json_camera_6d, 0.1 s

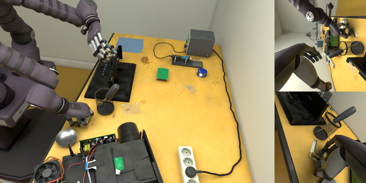R -242 140 880, -3 72 69, 90 -29 34, 1, tips 17 28 122, 17 54 123, 7 35 68, -9 34 60, -22 34 54. L -116 -156 869, 69 70 20, 29 -51 81, 79, tips 15 5 140, 21 -89 141, 4 -89 141, -12 -90 136, -28 -92 121. Camera 1493, 3 -73 -69
{"right": {"position": [-0.242, 0.140, 0.880], "rotation": [-0.440, -0.628, 0.642, 0.898, -0.286, 0.335], "gripper": 0.001, "thumb": [0.017, 0.028, 0.122], "index": [0.017, 0.054, 0.123], "middle": [0.007, 0.035, 0.068], "ring": [-0.009, 0.034, 0.060], "little": [-0.022, 0.034, 0.054]}, "left": {"position": [-0.116, -0.156, 0.869], "rotation": [-0.668, 0.497, 0.554, 0.289, -0.513, 0.808], "gripper": 0.079, "thumb": [0.015, 0.005, 0.140], "index": [0.021, -0.089, 0.141], "middle": [0.004, -0.089, 0.141], "ring": [-0.012, -0.090, 0.136], "little": [-0.028, -0.092, 0.121]}}

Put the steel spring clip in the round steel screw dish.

{"right": {"position": [-0.242, 0.130, 0.867], "rotation": [-0.440, -0.627, 0.642, 0.898, -0.287, 0.335], "gripper": 0.000, "thumb": [0.016, 0.033, 0.120], "index": [0.018, 0.048, 0.120], "middle": [0.007, 0.036, 0.067], "ring": [-0.009, 0.035, 0.058], "little": [-0.022, 0.035, 0.052]}, "left": {"position": [-0.116, -0.156, 0.869], "rotation": [-0.666, 0.498, 0.555, 0.290, -0.513, 0.808], "gripper": 0.080, "thumb": [0.015, 0.005, 0.140], "index": [0.021, -0.089, 0.141], "middle": [0.004, -0.089, 0.141], "ring": [-0.012, -0.090, 0.136], "little": [-0.028, -0.092, 0.121]}}
